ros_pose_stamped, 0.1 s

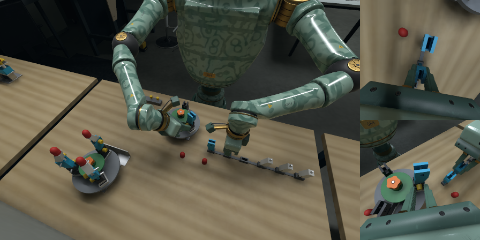R 466 -14 97, -55 45 -70, 48 86 17, 21. L 482 166 47, 0 0 -100, -100 -1 0, 20. Base. Camera 825 109 615, -58 -23 -79, -35 94 -2
right_pose: {position: {x: 0.4659, y: -0.0139, z: 0.0969}, orientation: {x: -0.202, y: -0.901, z: -0.172, w: 0.343}}
right_gripper: {position: 0.0210}
left_pose: {position: {x: 0.4819, y: 0.1660, z: 0.0472}, orientation: {x: 0.712, y: -0.703, z: -0.001, w: 0.001}}
left_gripper: {position: 0.0197}
base: {forward: 0.0000, left: 0.0000, turn_left: 0.000}

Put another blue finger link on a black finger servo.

right_pose: {position: {x: 0.4781, y: -0.0216, z: 0.1078}, orientation: {x: -0.196, y: -0.903, z: -0.171, w: 0.342}}
right_gripper: {position: 0.0211}
left_pose: {position: {x: 0.4821, y: 0.1660, z: 0.0592}, orientation: {x: 0.712, y: -0.703, z: -0.001, w: 0.000}}
left_gripper: {position: 0.0000}
base: {forward: 0.0001, left: -0.0001, turn_left: 0.000}
